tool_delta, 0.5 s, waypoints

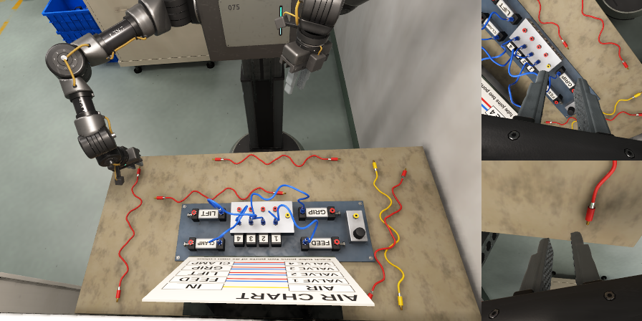R -511 920 529, 1 96 29, -95 10 -30, 22. L 81 550 525, -21 97 -10, 81 23 54, 30. Base. Camera 1048, -9 87 49, 99 11 0

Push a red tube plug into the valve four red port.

R489544542495485518500 L500500501500500500501 B500500501
